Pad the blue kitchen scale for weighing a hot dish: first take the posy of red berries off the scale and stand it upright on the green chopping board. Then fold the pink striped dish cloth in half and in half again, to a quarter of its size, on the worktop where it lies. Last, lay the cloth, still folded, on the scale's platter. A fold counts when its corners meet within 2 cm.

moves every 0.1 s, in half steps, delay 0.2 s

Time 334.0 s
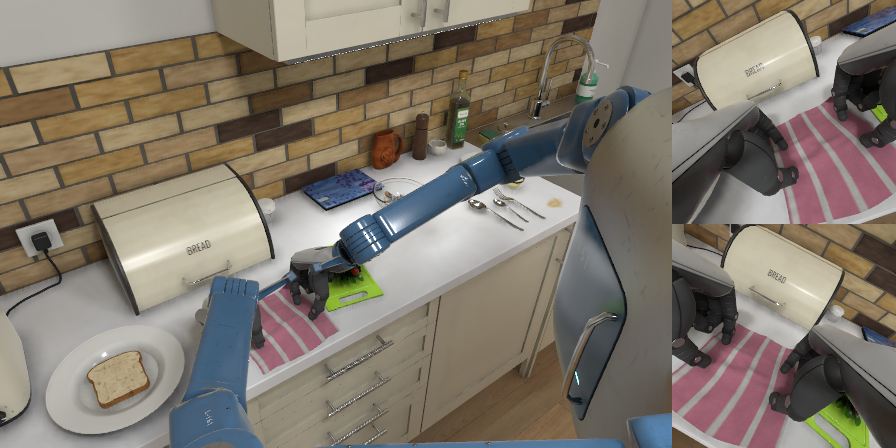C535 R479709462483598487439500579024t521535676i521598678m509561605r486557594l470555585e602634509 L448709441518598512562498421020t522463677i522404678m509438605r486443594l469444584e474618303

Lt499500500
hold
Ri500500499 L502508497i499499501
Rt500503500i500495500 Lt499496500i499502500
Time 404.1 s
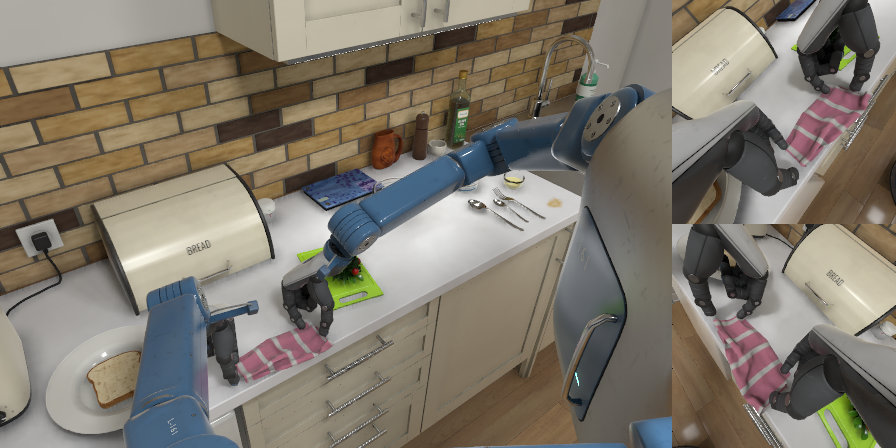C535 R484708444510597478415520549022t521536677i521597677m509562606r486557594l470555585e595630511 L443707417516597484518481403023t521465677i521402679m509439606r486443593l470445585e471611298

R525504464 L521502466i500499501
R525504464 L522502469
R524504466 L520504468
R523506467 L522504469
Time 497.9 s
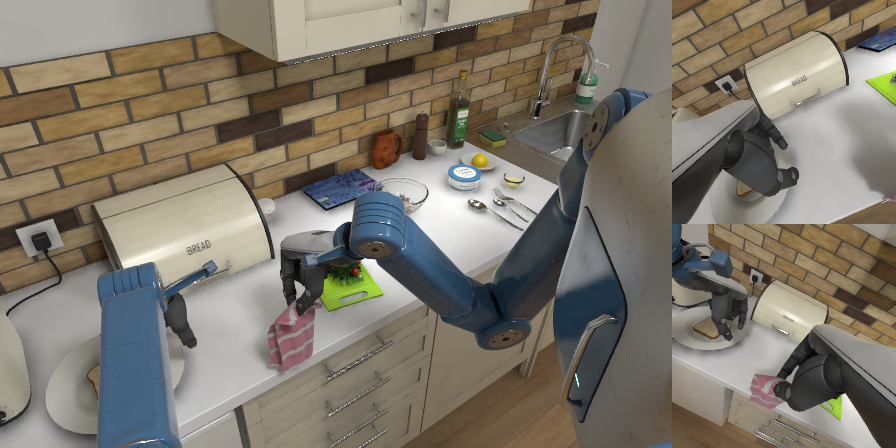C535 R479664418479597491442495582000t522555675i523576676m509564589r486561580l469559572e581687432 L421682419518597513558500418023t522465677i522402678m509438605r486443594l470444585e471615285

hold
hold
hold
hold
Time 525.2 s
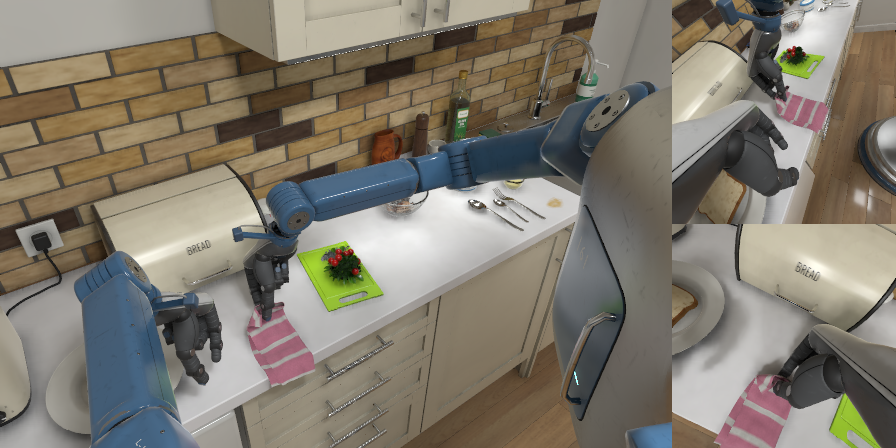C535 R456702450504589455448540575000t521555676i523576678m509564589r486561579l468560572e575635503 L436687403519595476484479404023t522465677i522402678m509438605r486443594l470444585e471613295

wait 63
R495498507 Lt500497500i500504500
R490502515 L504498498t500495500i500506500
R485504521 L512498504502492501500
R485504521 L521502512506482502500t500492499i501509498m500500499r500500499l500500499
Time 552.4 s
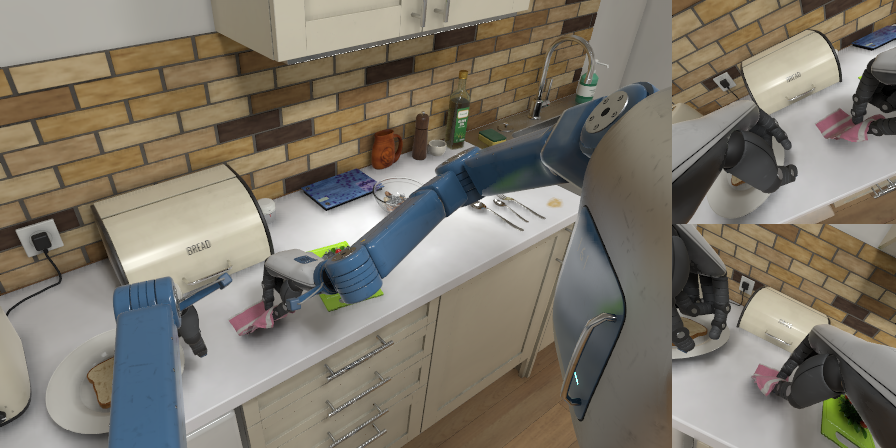C535 R464690440465593511445470578000t521555676i523576678m509564589r486561579l468560572e575643498 L427684415518597513558500418015t521459677i530408678m501438605r485443594l469444585e473618278

R528534461510500507500
R524532463508500506500e492528473
R522528469507500505500
R517522475507500505500
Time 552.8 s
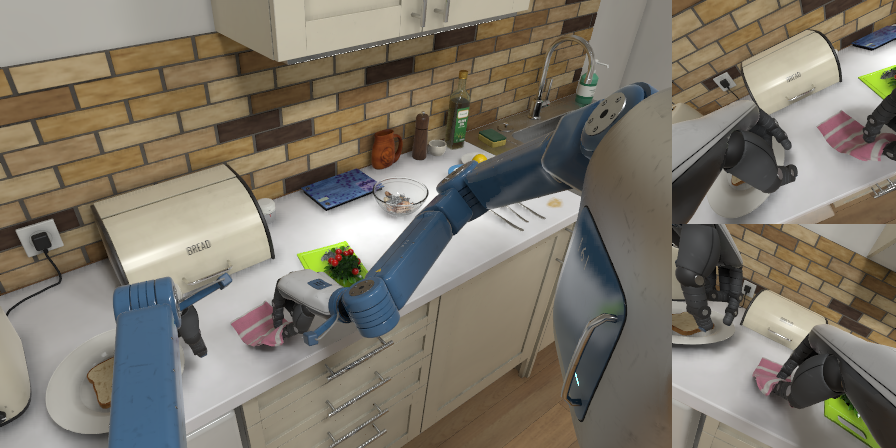C535 R469696433460590517447463576000t521555676i523576678m509564589r486561579l468560572e575650492 L427684415518597513558500418015t521459677i530408678m501438605r485443594l469444585e473618278

R515520479506500502500
R513518482504500501500
R511518484503500502500
R511520484503500502500
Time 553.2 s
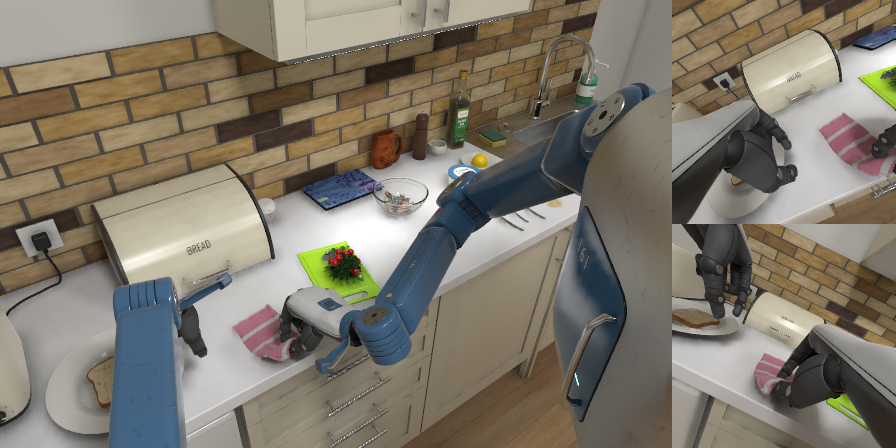C535 R472701428458588521448457574000t521555676i523576678m509564589r486561579l468560572e575654489 L427684415518597513558500418015t521459677i530408678m501438605r485443594l469444585e473618278

R511520484503500502500
R511518484505500503500 Lr501500500
R511516484e495510487
R508510489e491506491
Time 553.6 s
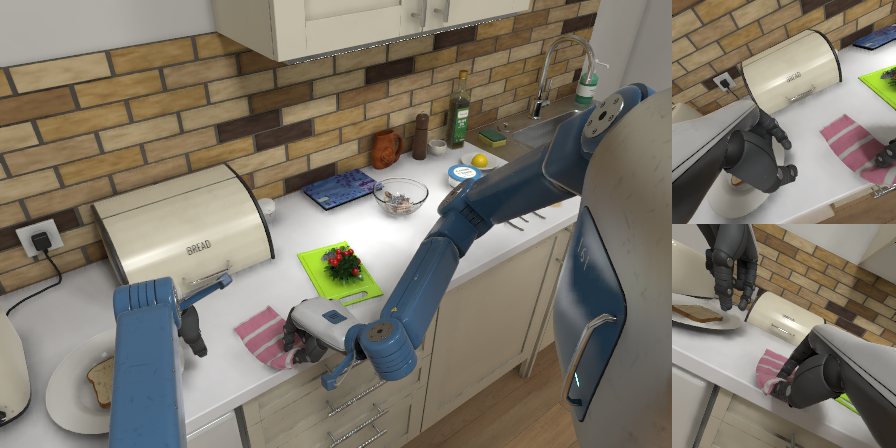C535 R474705425457587523448455573000t521555676i523576678m509564589r486561579l468560572e576657486 L427684415518597513558500418015t521459677i530408678m501438605r485443594l469444585e473618278

R503502495502500501500e493502495
Re497500498
Lr499500500
R502498497
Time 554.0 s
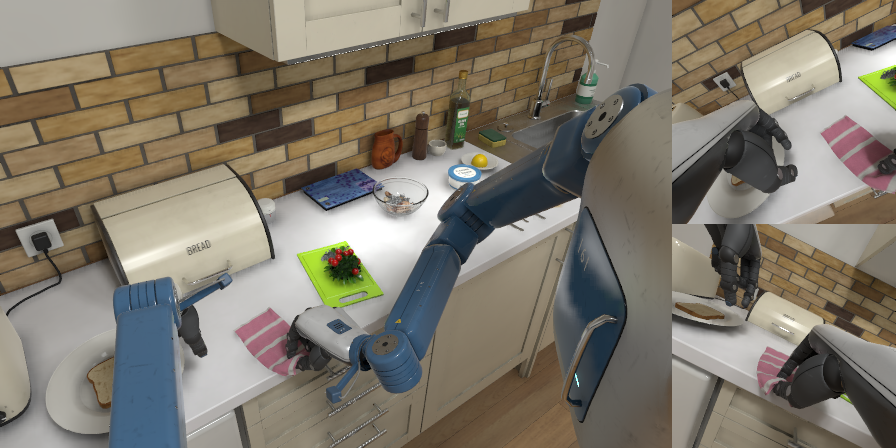C535 R475708423455586524449453572000t521555676i523576678m509564589r486561579l468560572e575659484 L427684415518597513558500418015t521459677i530408678m501438605r486443594l470444585e473619278

hold
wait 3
Rt502515495i503484494m500500501r499500501l501499501 L510506514501500498500t500505500i501495500
R502500497t501502498i501498498m500500503r500497504l502497503 L517516531503500495500
R505500493t500486500i498516500m500499508r500499507l501497509 L524524546503500492500
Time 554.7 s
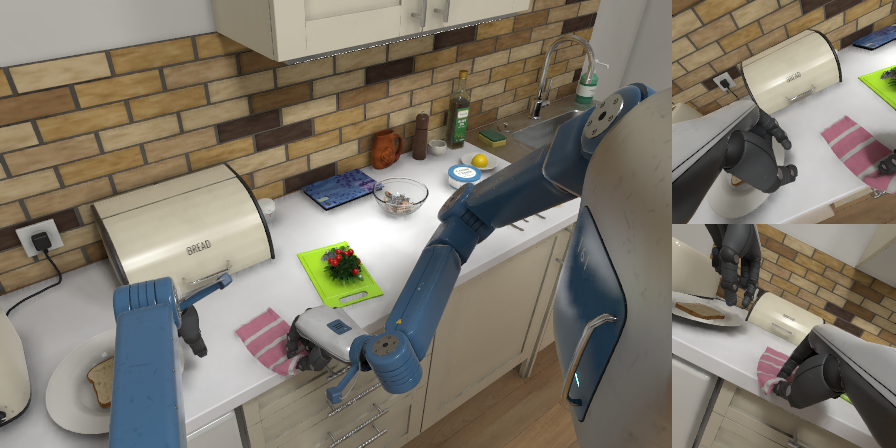C535 R475708423455586525449453572000t521555676i523576678m509564589r486561579l468560572e576659484 L427684415518597513558500418015t521459677i530408678m501438605r485443594l469444585e473618278

R506502492502500501500t500481501i498521501m500498509r500498508l501498507 L523524548505500493500
R508500489t500482501i498520501m500499506 L525522552506500492500
R509502487503500502500t500492500i499508500m500500503r500500503l500500502 L526526550506500492500e512520552
R509500487m500500503r500500503l500500502 L526526550507500493500e512518552
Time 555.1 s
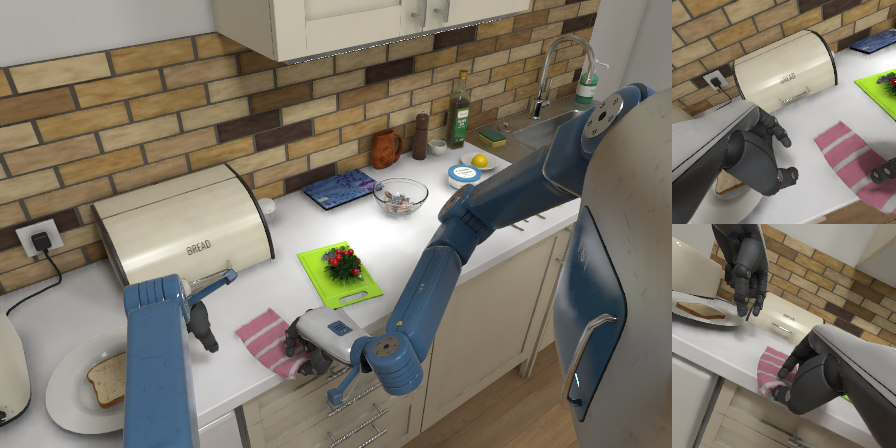C535 R476708423455586525449453572011t522544676i522590678m509563597r486559587l469556580e576659483 L431689423523596515558499418022t521464677i531403678m501438605r485443594l469444585e474622286

R508502489503500502500m499500503r500500503l500500503 L524524549507498493500
R508500489m499500503r500500503 L522520542506498495500
R510502485503500502500i500499500m500500503r500499502l501500502 L519516535505498496500
R511500484503500502500m500500503r500499502 L512510521
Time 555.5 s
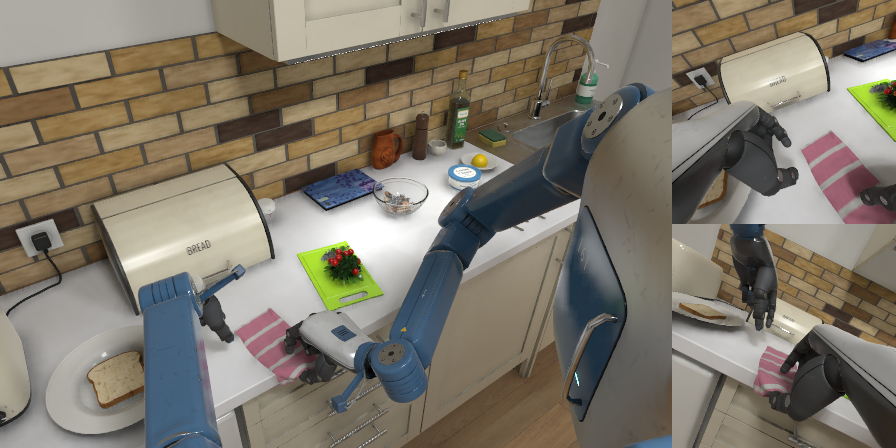C535 R477709421454585526450451571023t522536676i521598678m509562601r486558591l469556583e576660482 L436694434529594519557498418022t521464677i531403678m501438605r485443594l469444585e477625295

R513502482503500502500e505518482 L505502506
R513502482503500502500e514522480 L502496497500500500500
R511502484503500502500m500500501e515522479
R506500487e508514486
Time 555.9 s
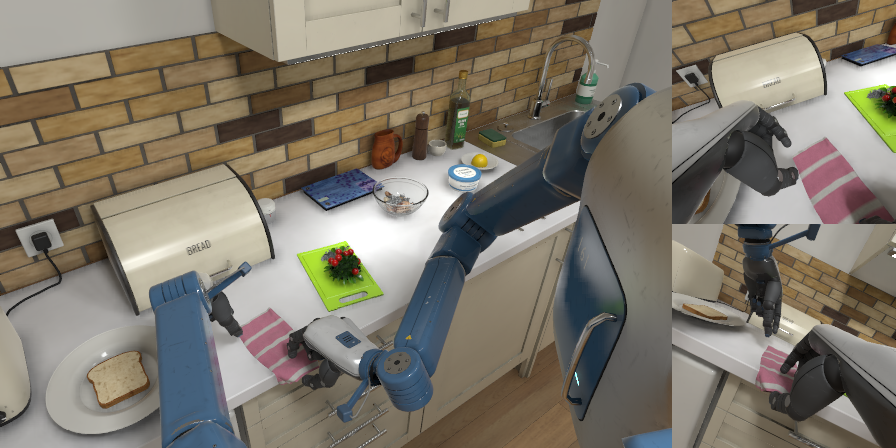C535 R479709418453584528451449570023t522535676i522598678m509562605r486557594l470556585e576663480 L438697439531593520558499418022t521464677i531403678m501438605r485443594l469444585e478628300

R503500495502500501500e503506492
R501498498
hold
hold
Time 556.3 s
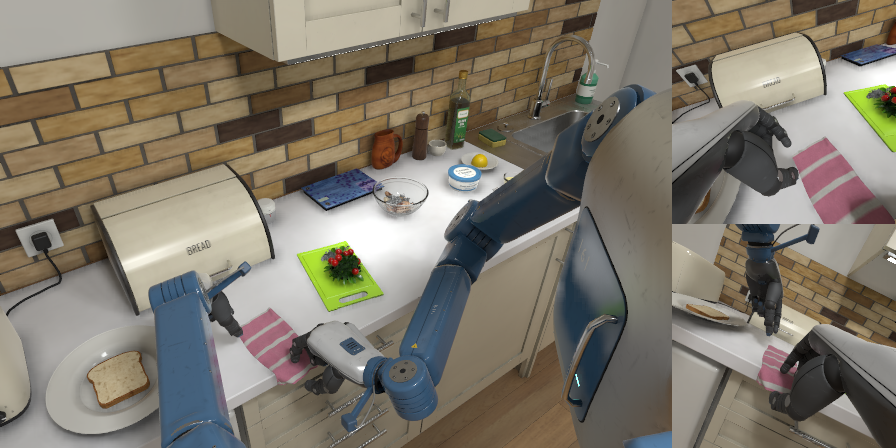C535 R480710416452583529451447569023t522535676i522598678m509561605r486557594l470556585e579666477 L438697439531593520558498418022t521464677i531403678m501438605r485443594l469444585e478628300

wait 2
R502474497e508504496 L504500498503500500500
R503450495e519512491 L505504496
R504434498e531518487 L506506495502498497500
R500436507497500500500e540518489 L508506496502498497500
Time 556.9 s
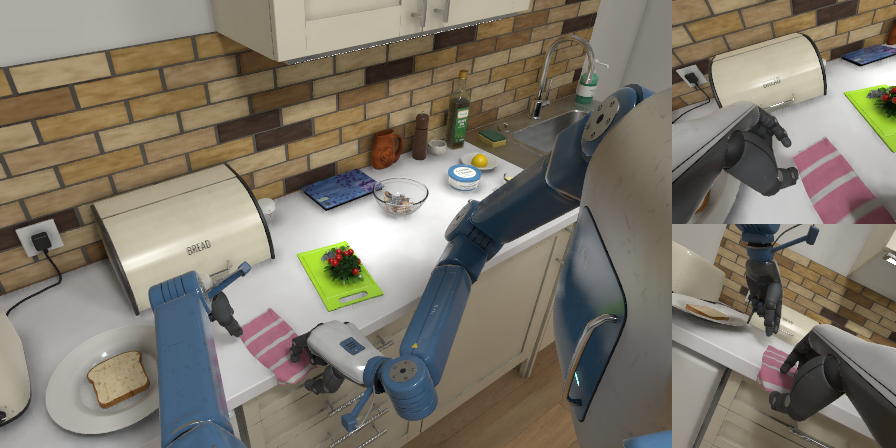C535 R480709416452583529451447569023t522535676i522598678m509561605r486557594l470556585e579666477 L438697439531593521558499418022t521464677i531403678m501438605r485443594l469444585e478628300

R490452532485496497500e550502513 L508506496502498497500
R478470556472492495500 L508506496502498497500
R473484576465490495500 L506506495502498497500
R470488584462490495500 L505506496502500497500
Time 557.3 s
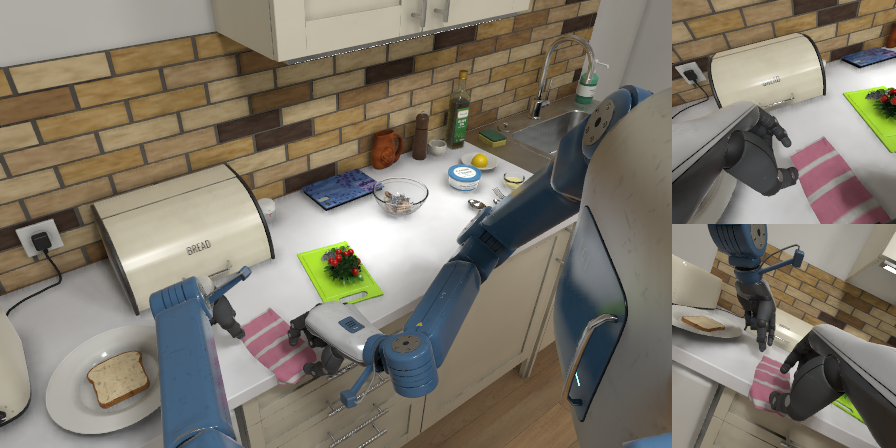C535 R480697418453585525449451571023t522535676i522598678m509561605r486557594l470556585e587669476 L440698439533592522558499419022t521464677i531403678m501438605r485443594l469444585e479630299

R470492584460490494500 L505506496502500497500
R469490583460490494500e536406589 L506504495502498497500
R470488584460490494500e531398585 L507504493504498498500
R470490584460490494500 L506506492504498498500r499500500
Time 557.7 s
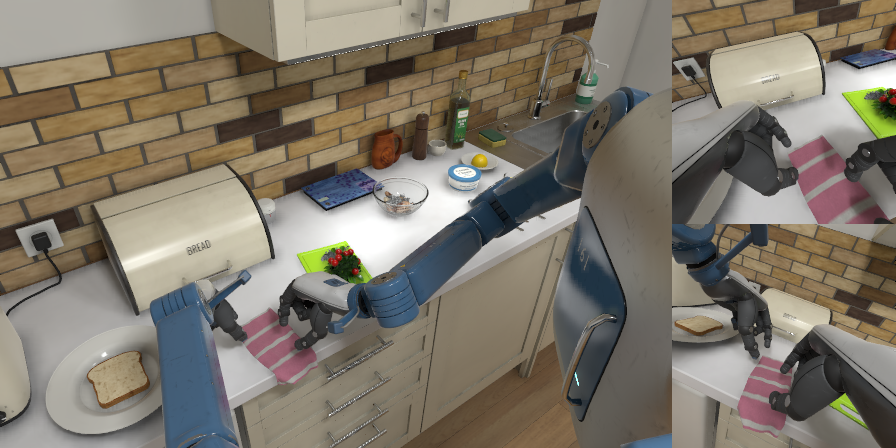C535 R474696433457590500442473577023t522535676i522598678m509562605r486557594l470556585e596656492 L440700439535591524559498419022t521464677i531403678m501438605r485443594l469444585e480632298

R476498569467492494500 L506508495502498497500
R482504551475494497500 L505504496502498497500
R488516531 L507504497502500497500
R491524520 L506504495502500497500
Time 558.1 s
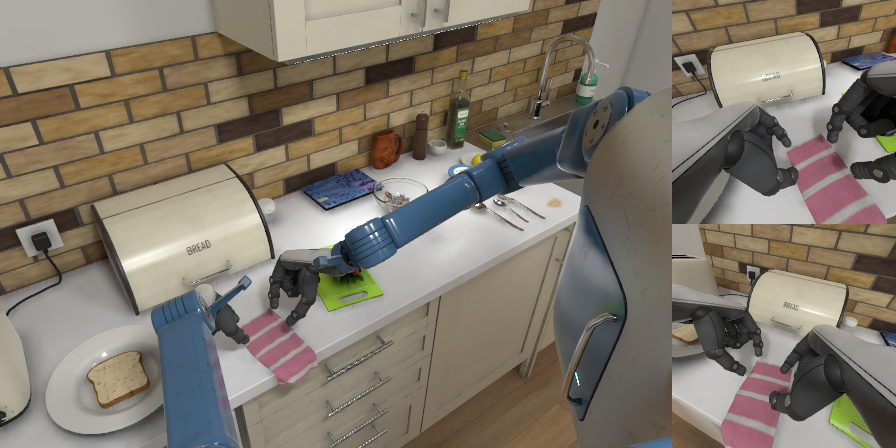C535 R468696447463589474436496577023t522535676i522598678m509562605r486557594l470556585e602638506 L441702438536589526560499420022t521464677i531403678m501438605r484443594l469444585e481633297

R495532511 L506504495502500497500
R497532508 L506504495502498497500
R499520504
hold
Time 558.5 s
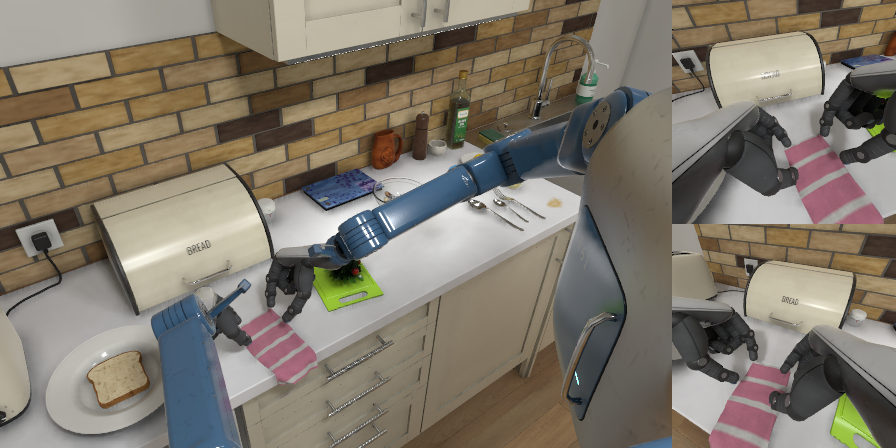C535 R465701452464588468435501576023t522535676i522598678m509562605r486557594l470556585e604636508 L442703438538588527560499420022t521464677i531403678m501438605r484443594l469444585e482635296

Lr501500500
hold
Lr499500500
Lr499500500
hold
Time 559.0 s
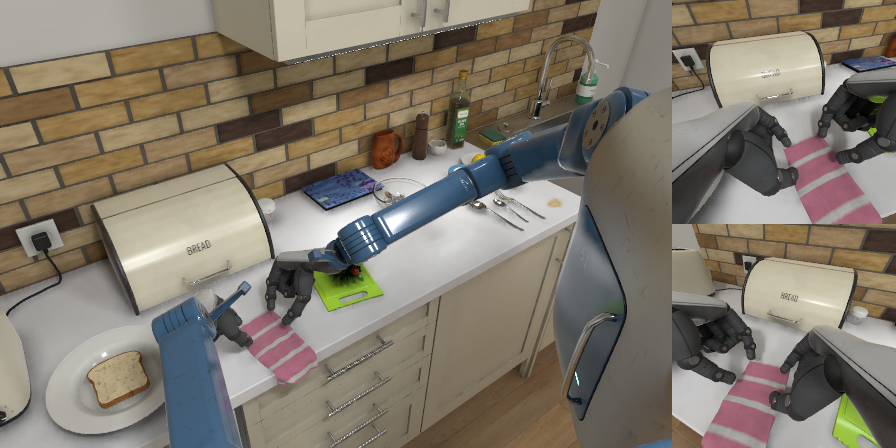C535 R465704453463587468435501576023t522535676i522598678m509562605r486557594l470556585e604637507 L443704438539588528561498421022t521464677i531403678m501438605r485443594l469444585e482636296

hold
R502498497
hold
hold
hold
hold
hold
hold
hold
Lr501500500
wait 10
R501508498503502502500 L505504493498492499500
R501518498507504505500 L507510493500486497500
R502522497 L510516490498480496500
R501516498 L510514492498480496500
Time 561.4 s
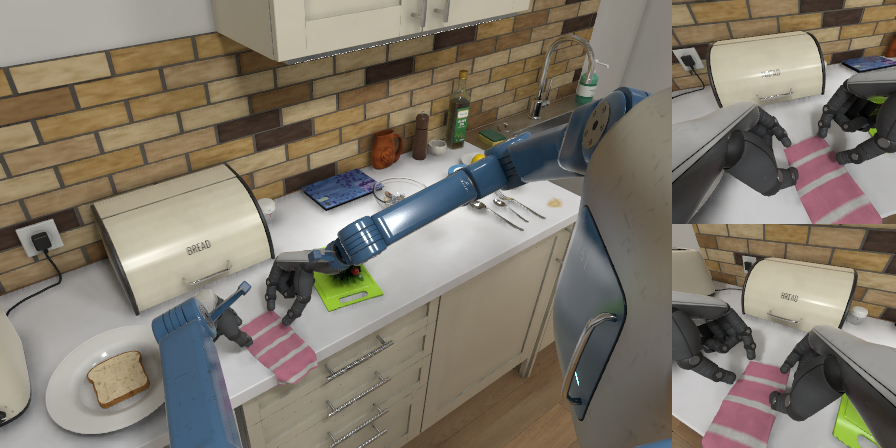C535 R465704453463587469436500577023t522535676i522598678m509562605r486557594l470556585e604638507 L443704438539588528562498422022t521464677i531403678m501438605r485443594l469444585e482636296

R501514498e493508495 L507514493497486498500
R502514497e493506495 L505514496e501502508
R501508498e495506497 L502516497e502500511
Re496506495 L501514498i498500500m501500500
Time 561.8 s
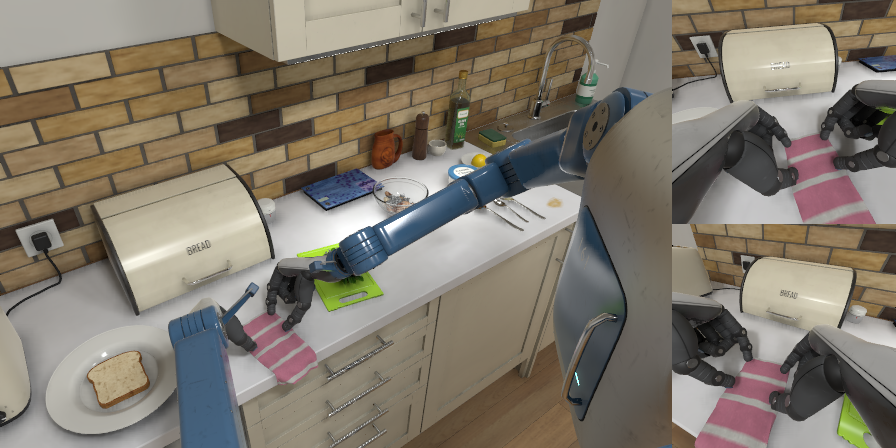C535 R465709453461588471437497577023t522535676i522598678m509562605r486557594l470556585e605641505 L444708437537587532571495430022t521464677i531403678m501438605r485443594l469444585e483638293

Li495497500m503500500
Rt498500501 Lt499500500i494499500m503500500
Li495500500m503500500
R501504498 L502510497i496500500
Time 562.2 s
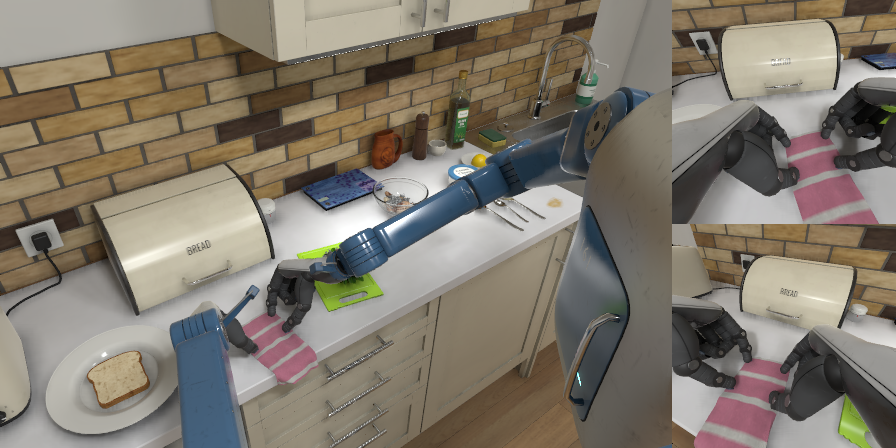C535 R465709453461587471437497577022t523536676i522598678m509562605r486557594l470556585e604641505 L444709437538587531571494430023t523464677i529401678m503439605r485443594l469444585e483637294

Li497500500m502499501
Rt497500500 Li497501500r501500500
R501504498500502500500 Lm501499501
R501504498498502499500 Lt500491498i498504499m501500499r500500499l501500499
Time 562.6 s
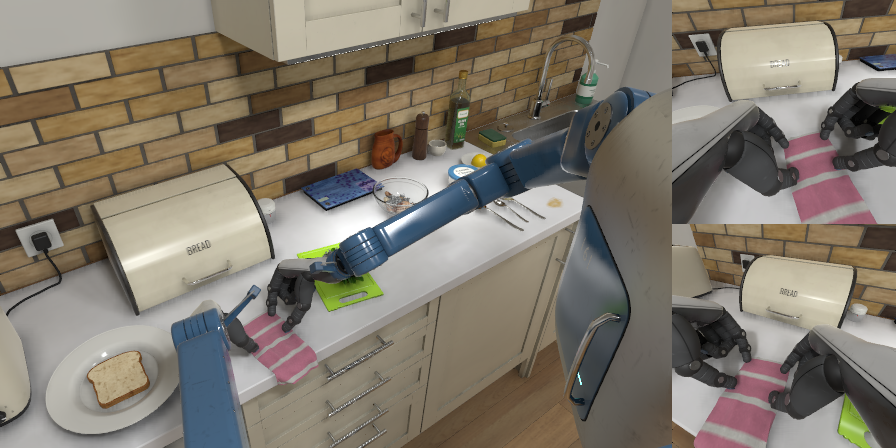C535 R465709453461587471437498577022t523536677i522598678m509562605r486557594l470556585e604641505 L444709437537587532571496430023t522465677i525402678m506439605r485443594l469444585e483638294

Rt497499500 Lt501479495i500516496m501500496r500500496l501500496
Rt497499500 Lt502470491i501526492m501500495r500500496
Rt496499500 Lt502480494i501519495m501500495r500500496l501499496
Lt499495499i499504500m501500496r500500496l501499496
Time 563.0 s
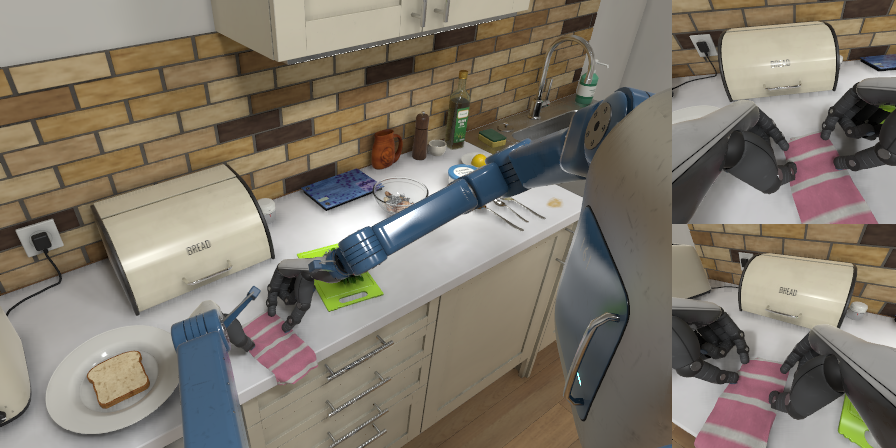C535 R465709453462587470437499578022t522536677i522598678m509562605r486557594l470556585e604641505 L444710437537587532571496430003t523450673i525413675m508438602r486443591l470444582e483638294

Lt498502502i498497502m501500496r500499496
Lt498506503i498493503m500500496r500499496l500499497
R501504498501500498500 L502506497t498506503m500500496r500499496l500499497
R501504498500500497500 L502510497t498506503i498492503m500500496r500499496l500499497
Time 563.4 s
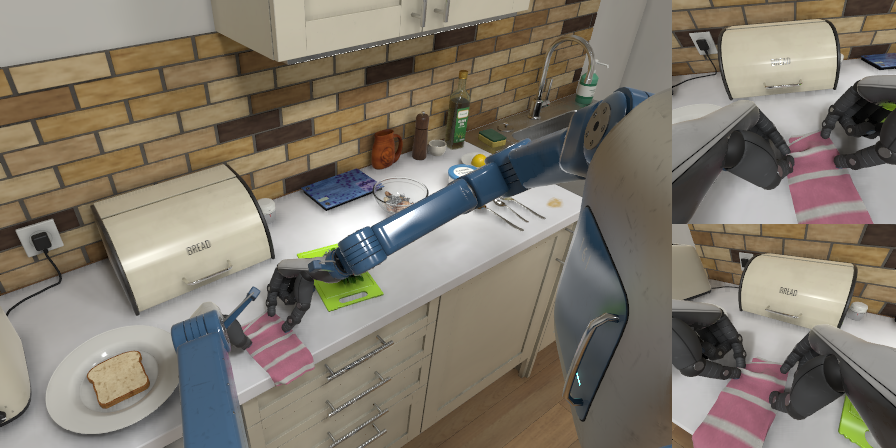C535 R464709453462587470437499578022t522536677i522598678m509562605r486557594l470556585e604640505 L444710437537587532572495430000t524443672i524421674m509438597r486443586l470443578e483638294

Lt498506502i498492503m500499497r499498498
L503512495t498506502i498492503m500499501r499498501l500500501
Lm500500504r500500503l501501503
Rt496498500 Lt498506502m500501505r500501504l501501504
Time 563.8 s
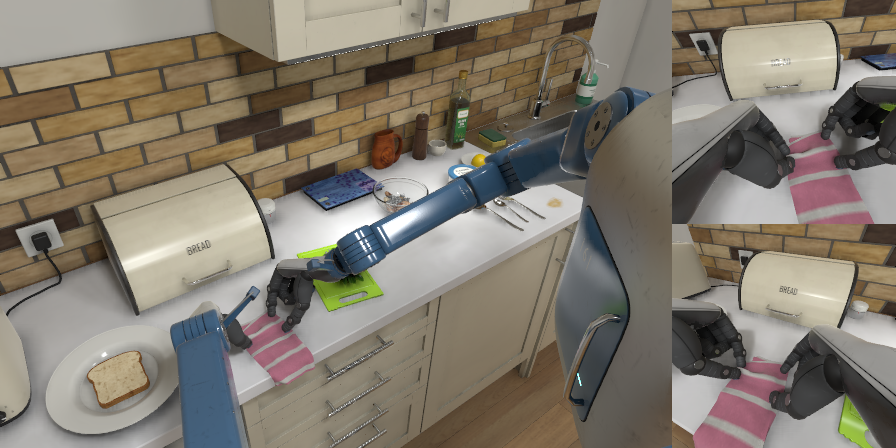C535 R464709453463587469437501578022t522537677i522598678m509562605r486557594l470556585e604640505 L444710437537587532571495430000t524445674i523419675m509437592r486441582l469442575e483638294

Li498491503m500500505r500501504l501501503
R501504498500500500500 Lt498506502m500500504r500501504l500501503
R501506498 L505510496m500500504l500501503
Rt496497500 L505508496r500500502
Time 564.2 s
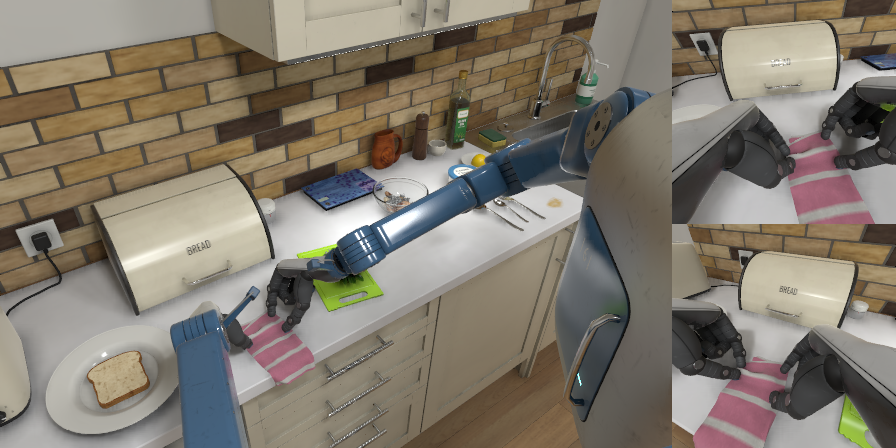C535 R464709453463587469437501578022t522536677i522598678m509562605r486557594l470556585e604640505 L444710437537587532571495430000t524446674i523419675m509438598r486442588l470443579e483638294

Lm499500502r500500502
R503506500501500498500 Ll501500501
Lt498503501m500500501
Lm500500501r500500501
Ri499500500 Lm500500501
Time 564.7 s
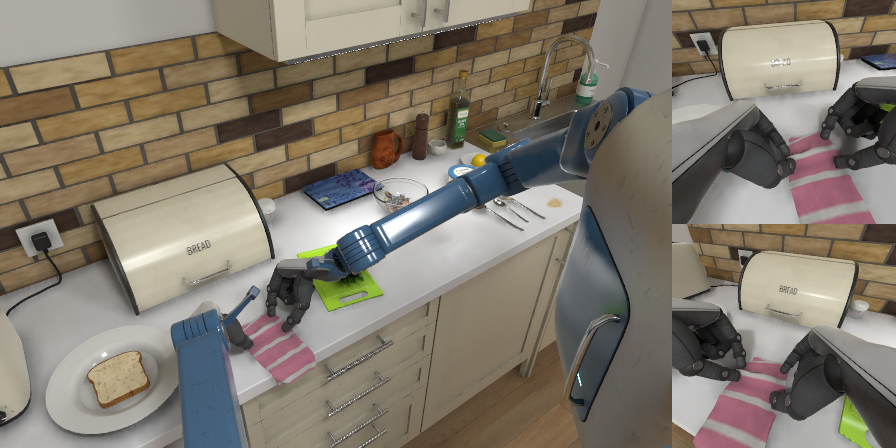C535 R464709453463587469437501578022t521536677i522597678m509562605r486557594l470556585e604640505 L444710437537587532572495430000t523448675i523419676m509438602r486442591l470444582e483638294

L502510497500504500500t498507501i499490502m500500501r500500501l500500501
L504508498500508500500t498513501i498486502m500500502r500500502l500500502
L503508500500510500500t498517501i498484502m500500503
L503508500499512502500t498515501i498484502
L503508500499512502500t498511501i498485503
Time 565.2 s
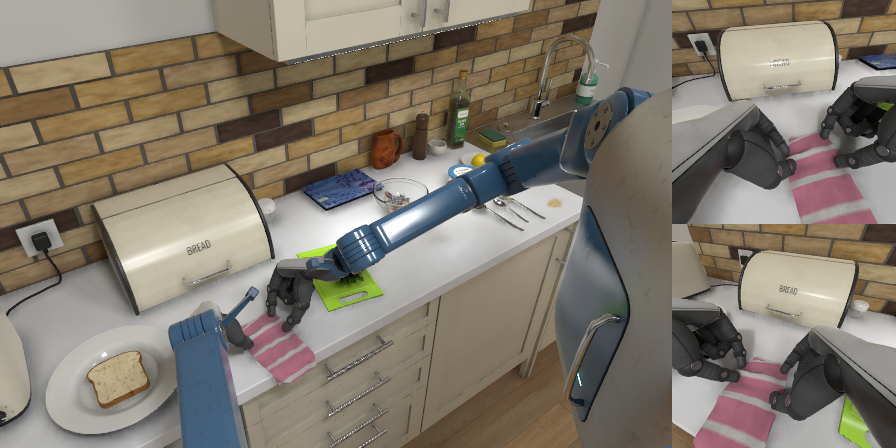C535 R464709453463587469437501578022t521535677i522597678m509562605r486557594l470556585e604640505 L444709437538587531570495429004t523452676i523416676m509438604r486443592l470444583e483638294

L504508498500512500500t498508501i498484503
L504508498498510499500t498506500i498484503
L506510499498510499500t498503500i498484503
Ri499501500 Lt498501500i497484503
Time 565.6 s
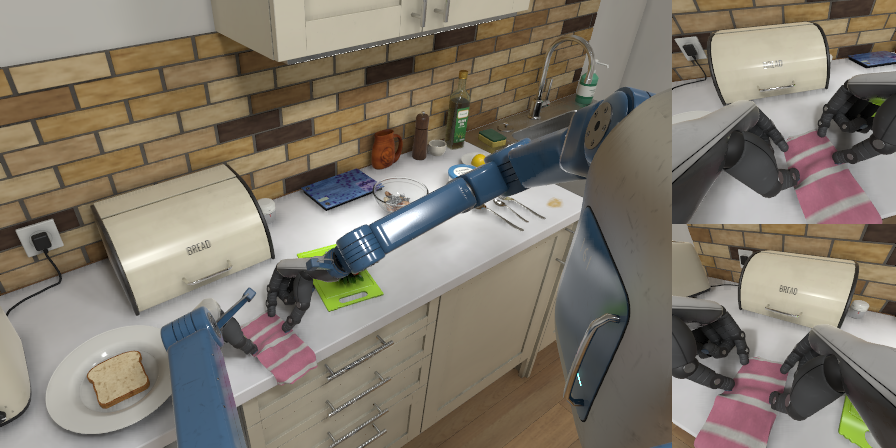C535 R464709453463587469437501578022t521535677i522597678m509562605r486557594l470556585e604640505 L444709437540587529564496423023t522467677i523408676m509438606r486442593l470444584e483637296

L504510498498504499500t500497500i497485502
Lt501496500i497484502
Rt497499500
Lt501498500i497485502
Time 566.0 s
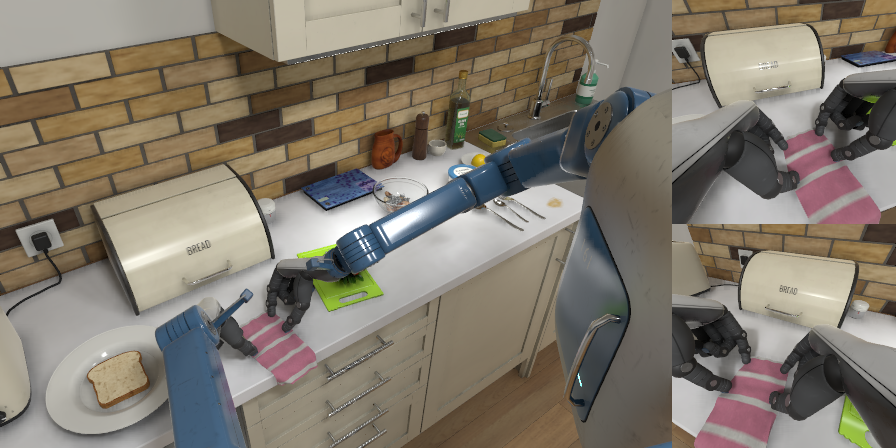C535 R464709453463587469437501578022t521536677i521597678m509562605r486557594l470556585e604640505 L444709437541587527560496420027t520469677i522404678m509438606r486442593l470444584e483637297

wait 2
Li497486501
hold
Ri499500500 L506512499498498499500
L507512500500498500500
L509510501500498500500
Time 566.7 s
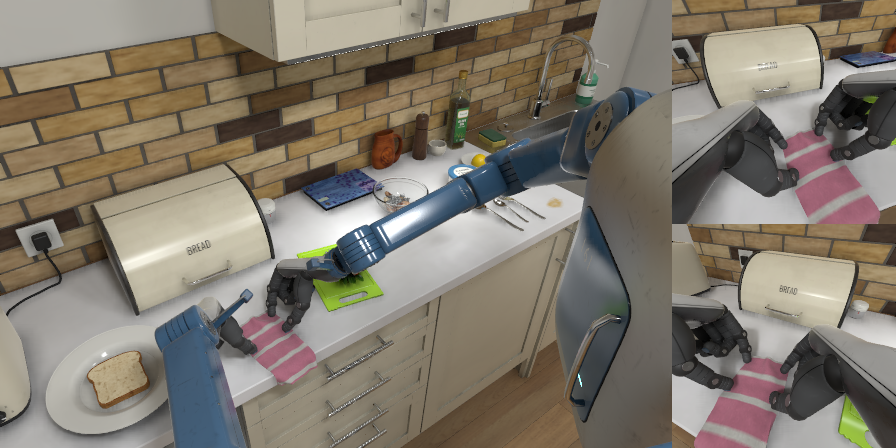C535 R464709453463587469437501578022t521536676i521597678m509562605r486557594l470556585e604640505 L444709437541587527560497420025t521466677i521401678m509438606r486442593l470444584e483637297

L510510502500498500500i497489501
L512510504500496500500
L515510503i498493501
L515510503497496498500i499494501
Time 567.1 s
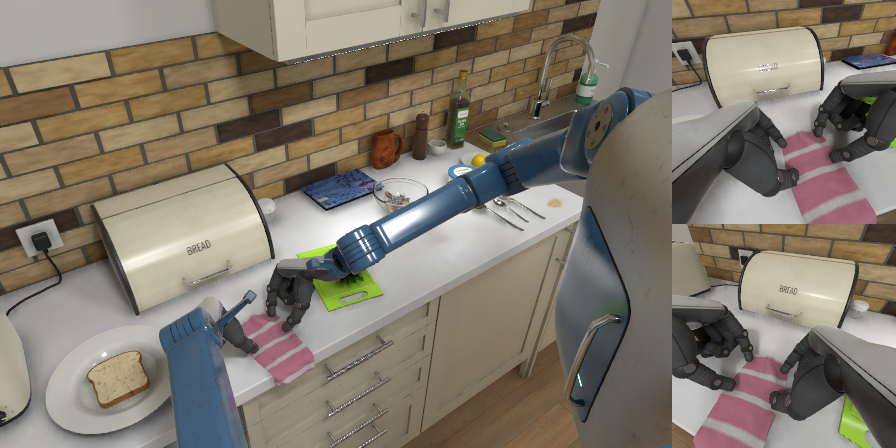C535 R464709453463587469437501578022t521536676i521597678m509562605r486557594l470556585e604640505 L445709438539587529562499421027t521466677i520397679m509438606r486442593l470444584e484638296

L515510503497498498500i499496500
Li500498500
Li500500499
Lt500496499i501507499m500500499
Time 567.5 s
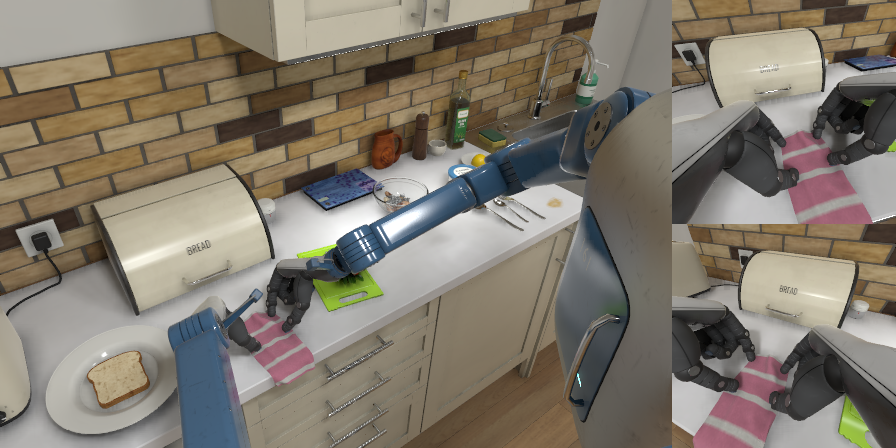C535 R464709453463587469437501578022t521536677i521597678m509562605r486557594l470556585e604640505 L446709439538587531564500423028t521466677i520394679m509438606r486442593l470444584e484639295

Lt501489498i503516498m500500496r500500497l501500497
Lt502479495i504526495m500501495r500500496
R504506498500500500500i499501500 Lt502472492i504532491m500500495r500500496l501499496
Lt501481494i502519494m500500495r500500496l501499496
